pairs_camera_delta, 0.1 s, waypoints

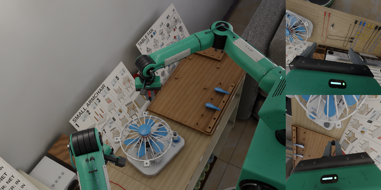R 33 10 1400, 10 63 77, -99 6 8, 13. L -130 261 970, 11 64 76, -47 71 -52, 110. Base. Camera 1322, -10 -64 -76

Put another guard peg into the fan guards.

R: position x=-22 y=+28 z=-16 rotation rx=-0.4 ry=-0.4 rz=-0.5 grip=-13 | L: position x=+0 y=-1 z=+0 rotation rx=+0.0 ry=-0.1 rz=+0.1 | base forward=+0 left=+1 turn_left=+0.0
